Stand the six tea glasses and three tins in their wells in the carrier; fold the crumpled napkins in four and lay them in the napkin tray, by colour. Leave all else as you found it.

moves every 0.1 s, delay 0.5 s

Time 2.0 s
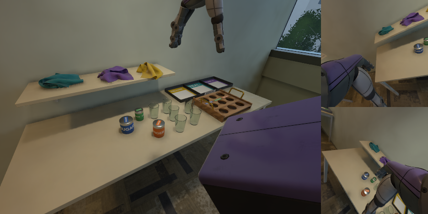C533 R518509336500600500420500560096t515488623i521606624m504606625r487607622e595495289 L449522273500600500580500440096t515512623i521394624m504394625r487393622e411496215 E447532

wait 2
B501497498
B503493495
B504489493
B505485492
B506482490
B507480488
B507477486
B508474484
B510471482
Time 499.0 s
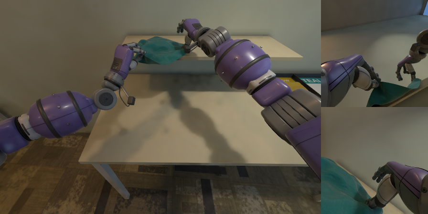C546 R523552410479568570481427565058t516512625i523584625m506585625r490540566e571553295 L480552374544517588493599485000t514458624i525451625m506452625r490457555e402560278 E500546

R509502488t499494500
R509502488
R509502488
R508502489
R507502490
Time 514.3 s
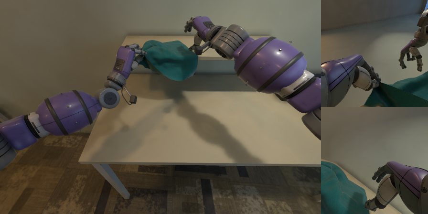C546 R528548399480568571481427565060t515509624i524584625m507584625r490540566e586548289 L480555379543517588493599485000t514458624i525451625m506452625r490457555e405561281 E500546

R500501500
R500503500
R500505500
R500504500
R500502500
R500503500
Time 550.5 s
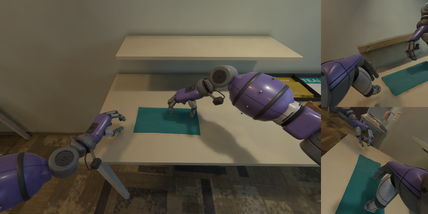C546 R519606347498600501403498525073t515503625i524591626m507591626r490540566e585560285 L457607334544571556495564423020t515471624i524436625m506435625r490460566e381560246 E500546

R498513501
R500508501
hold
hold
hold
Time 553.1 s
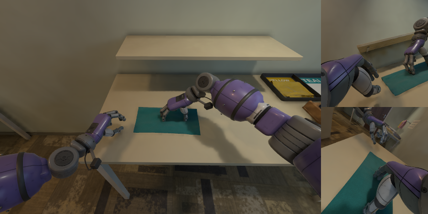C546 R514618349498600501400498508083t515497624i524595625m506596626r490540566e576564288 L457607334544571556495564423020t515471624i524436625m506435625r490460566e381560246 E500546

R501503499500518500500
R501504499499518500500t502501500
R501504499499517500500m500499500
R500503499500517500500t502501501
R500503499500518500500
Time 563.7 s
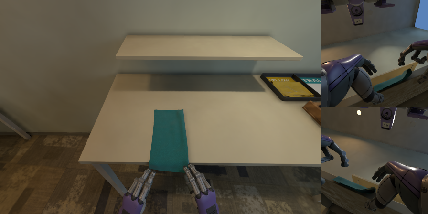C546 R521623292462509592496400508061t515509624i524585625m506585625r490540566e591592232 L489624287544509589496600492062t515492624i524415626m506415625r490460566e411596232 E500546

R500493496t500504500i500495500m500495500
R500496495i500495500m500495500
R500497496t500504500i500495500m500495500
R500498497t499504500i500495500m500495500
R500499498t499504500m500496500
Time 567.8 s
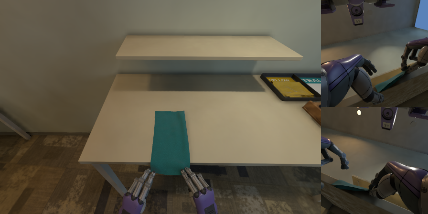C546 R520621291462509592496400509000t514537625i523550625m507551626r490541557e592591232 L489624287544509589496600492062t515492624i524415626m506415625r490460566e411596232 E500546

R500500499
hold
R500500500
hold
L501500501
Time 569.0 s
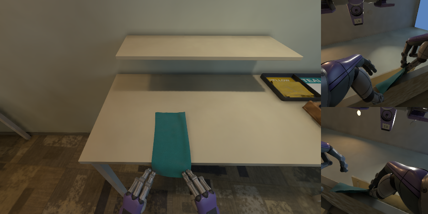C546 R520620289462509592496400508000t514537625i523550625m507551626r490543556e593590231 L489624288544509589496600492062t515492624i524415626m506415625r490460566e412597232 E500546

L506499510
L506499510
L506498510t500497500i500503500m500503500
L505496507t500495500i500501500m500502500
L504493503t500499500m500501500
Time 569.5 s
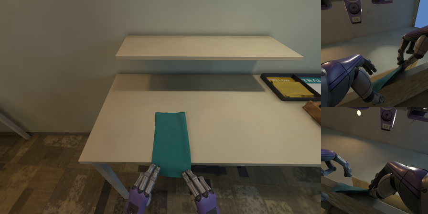C546 R520620289462509592496400508000t514537625i523550625m507551626r490543556e593590231 L493625292544509589496600492066t515494624i524413626m506413625r490460566e415598234 E500546

L502491499t500495500i500504500m500505500
L500490495t500495500i500508500
L499492492i500505500m500505500
L499493491t500496500i500505500m500505500
L499494492t500496500i500505500m500505500
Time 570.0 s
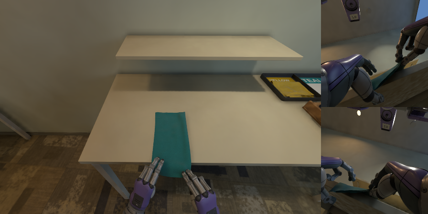C546 R520620289462509592496400508000t514537625i523550625m507551626r490543556e593590231 L497624297544509589496600492061t515491624i524414626m506415625r490460566e417599237 E500546

L499496493t500493500i500505500m500505500
L500498494t500496500i500506500m500505500
L500498495t500496500i500505500m500505500
Lt500497500
hold
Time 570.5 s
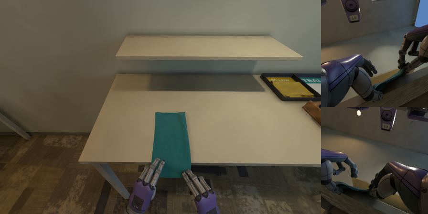C546 R520620289462509592496400508000t514537625i523550625m507551626r490543556e593590231 L497619294544509589496600491048t515485624i524422626m506422626r490460566e414597235 E500546

Lt500501500
Lt500499500i500502500m500501500
Lt500497500i500505500m500504500
L500502499t500495500m500505500
L500503498t500492500i500506500m500506500
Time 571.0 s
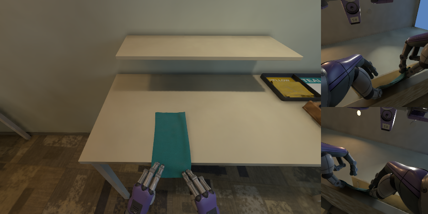C546 R520620289462509592496400508000t514537625i523550625m507551626r490543556e593590231 L496618292544509589496600492035t515479624i524429626m506429626r490460566e413597234 E500546

L500504498t500496500i500506500m500506500
L500505499t500496500i500506500m500506500
L500506499t500496500i500506500m500506500
L500505500t500496500i500506500m500506500
L499503500t500495500i500507500m500506500
L499502500t500495500i500507500m500506500
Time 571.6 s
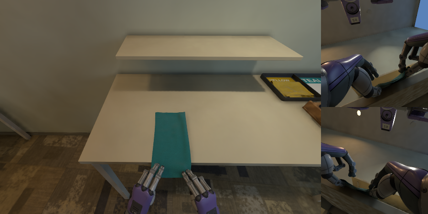C546 R520620289462509592496400508000t514537625i523550625m507551626r490543556e593590231 L496619291544509589496600492024t515474624i524435626m506434626r490460566e414597234 E500546

Lt500495500i499507499m500506499
Lt500495500i499507498m500506499
Lt500495500m500506500
Lt500493500
Lt500495499i499502500m500502499
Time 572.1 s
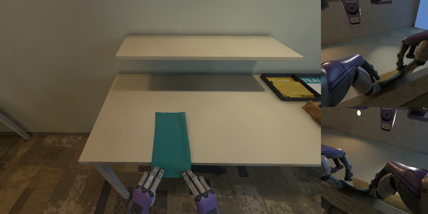C546 R520620289462509592496400508000t514537625i523550625m507551626r490543556e593590231 L496621291544509589496600492008t515467624i524445626m506444626r490460566e415598234 E500546

Lt501489497i498505498m499505497r500500499
Lt501484495i498508497m499508496r500500497
Lt502482494i498507497m499508496
Ri498492498 Lm499508496r500500497
Lr500500497
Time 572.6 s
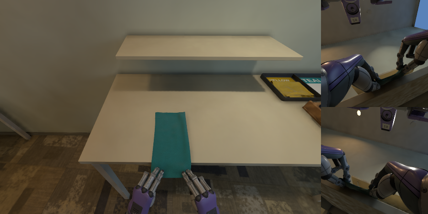C546 R520620289462509592496400508000t514537625i523550625m507551626r490543556e593590231 L496621291544509589496600492000t515464626i524450625m507451627r490460566e415598234 E500546

Lt502482494
R500494502499501500500 L500494502499500500500r500500497
R500487504497501500500 L500486505497500500500
R500479507495500500500e514487505 L500479508496500500500r500499497
R501473510495500500500 L501473510495500500500
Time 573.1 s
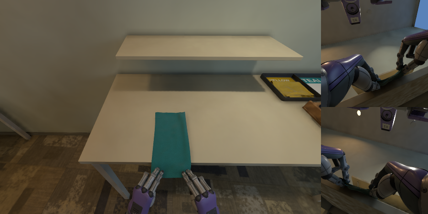C546 R520620289462509592496400508000t514537625i524550626m507551626r490543556e593590231 L496621291544509589496600492000t514464626i524453625m507451626r490460562e415598234 E500546

R501470513494500500500 L500469513494500500500r500499498
R500470515494500500500 L499469515494500500500r500499499
R500472518494499500500 L500471517494500500500r500499499
R500472521493499501500 L500472521493500500500r500499499e490492510
R500473523493500501500 L500474523493500500500r500499499
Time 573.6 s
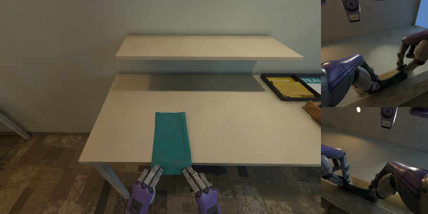C546 R520615291463513592497401513000t514537625i524550625m507551626r490543556e597588232 L496616293544513589496599488000t514464626i524453624m507451626r490460558e412596234 E500546

R500475524493500500500 L501475523493500500500
R501475524493500500500 L501475523493500500500
R501475524494500500500 L501476523493500500500
R501475525494500500500 L500476523493500500500
R500475525493500500500 L500476523493500500500
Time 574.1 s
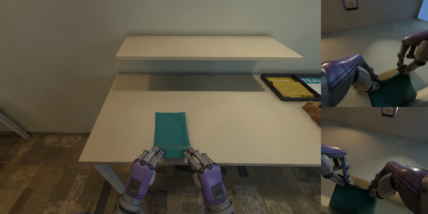C546 R520598301462526589497404526000t514537625i523550625m507551626r490543556e606578235 L496599303544525586496597474000t514464626i524453624m507451626r490458556e404591238 E500546

R500475524493500500500 L500476523493500500500e499493519
R501474523493500500500 L500475522493500500500e500491522
R501474523493501500500 L500475522493500500500i498505498e500490523
R500474523492501500500 L500475522492500500500e501489525
R500474522492500500500 L499475522492500500500e500486527
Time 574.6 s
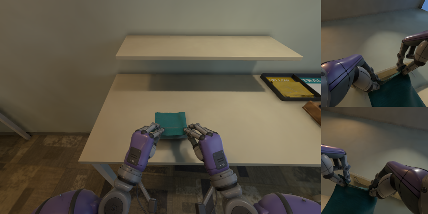C546 R520586313462535585497407537000t514537625i523550625m507551626r490543556e608573239 L497588314544535583496593463000t514464626i524453624m507451626r490457556e403589242 E500546

R500474522492500500500 L499474521492500500500e500483528
R500472522491500500500 L499473521491500500500e501481530
R501473522491500500500e500479523 L500474520491500500500e502480529
R501473521492500500500e500478522 L500473520492500500500e503477528
R501473521492500500500e498478521 L500473520492500500500
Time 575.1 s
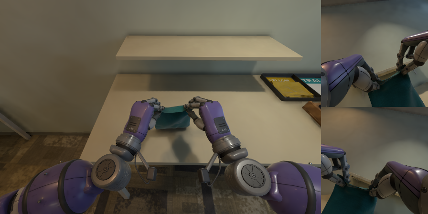C546 R520573326463547580497413550000t514537625i523550625m507551626r490543556e610567248 L497575327544546577496587450000t514464626i524453624m507451626r490457556e403584254 E500546

R500473521491500501500 L500473520491500500500
R500471521491500501500 L500472521491500500500
R500471519492500500500 L500472519492500500500
R500471517493500500500 L500471517493500500500
R501470514493500500500 L501470514493500500500e506472519
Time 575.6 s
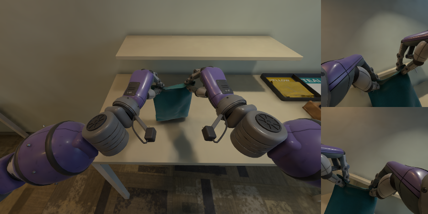C546 R520558337463559572497422563000t514537625i523550625m507551626r490543556e610557260 L497560338544558569496578438000t514464626i524453625m507451626r490457556e404573270 E500546

R501468513494500500500 L501468512494500500500e506470518
R500467512494500500500 L500467512494500500500
R500469511494500500500 L500469511494500500500
R500471510495500500500e492478512 L500471510495500500500
R501477508496500500500e493481509 L500476508496500500500
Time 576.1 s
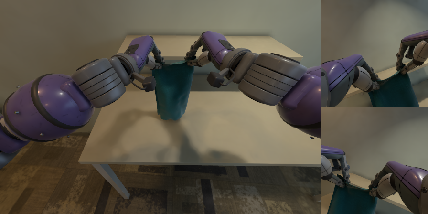C546 R520543348462569562497433574000t514537625i523550625m507551626r490543556e607546271 L497545348544567559496567426000t514464626i524453625m507451626r490457556e407560283 E500546

R501480507497500500500e494486507 L500479507497500500500
R501485505498500500500 L500485505498500500500
R500492503 L500492503
L500497501499500500500
L500500500
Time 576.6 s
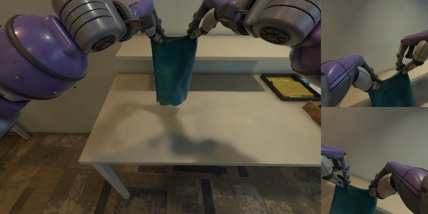C546 R520527354462576553497441581000t514537625i523550625m507551626r490543556e603534278 L497529354544574551496559419000t514464626i524453625m507451626r490457556e411546291 E500546

hold
hold
R500500500499500500500
hold
hold
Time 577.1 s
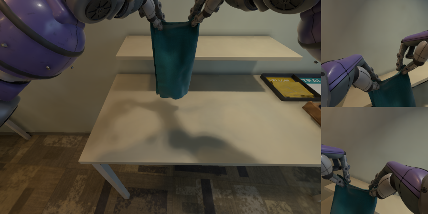C546 R521520356462577551497444583000t514537625i523550625m507551626r490543556e601530281 L497522357544576548495555417000t514464626i524453625m507451626r490457556e413541294 E500546

hold
B501498500
B501497500
B500495500
B500494500
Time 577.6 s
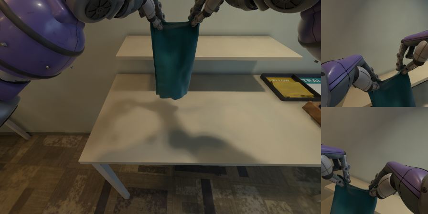C546 R521520356462578550497445583000t514537625i523550625m507551626r490543556e601530281 L497522357544576548495555417000t514464626i524453625m507451626r490457556e413541294 E500546

B501492500
B502491500
B502489500
B501487500
B501485500
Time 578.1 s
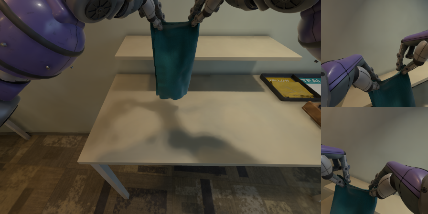C546 R521520356462578550497445583000t514537625i523550625m507551626r490543556e601530281 L497523357544576548495555417000t514464626i524453625m507451626r490457556e414541293 E500546

B502484500
B502483500
B503482500
B503480500
B503479500
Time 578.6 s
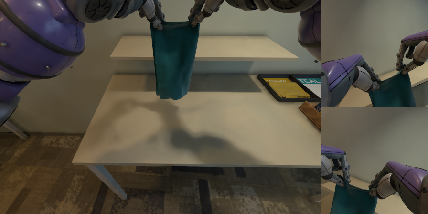C546 R521520356462578550497445583000t514537625i523550625m507551626r490543556e602530281 L497523357544576548495555417000t514464626i524453625m507451626r490457556e414541294 E500546

B502477500
B503476500
B503475500
B503474501
B503472501
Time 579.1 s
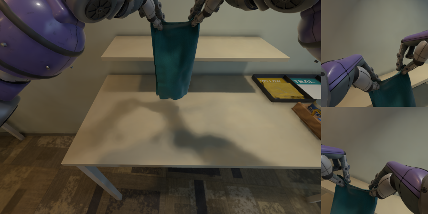C546 R521520356462578550497445583000t514537625i523550625m507551626r490543556e601530281 L497523357544576548495555417000t514464626i524453625m507451626r490457556e413541294 E500546

B504471500
B504470500
B504469500
B504468500
B504467500
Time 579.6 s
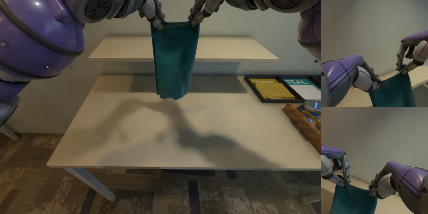C546 R521520356462578550497445583000t514537625i523550625m507551626r490543556e603530281 L497523357544576548495555417000t514464626i524453625m507451626r490457556e415541294 E500546

B504466500
B504466500
B504464500
B505464500
B505463500
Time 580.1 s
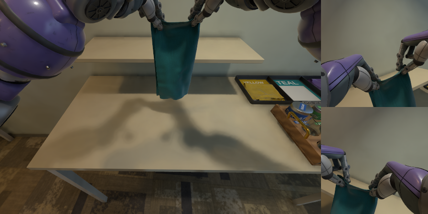C546 R521520356462578550497445583000t514537625i523550625m507551626r490543556e603530281 L497523357544576548495555417000t514464626i524453625m507451626r490457556e415541294 E500546

B505463500
B505462501
B505461501
B504460500
B504459500
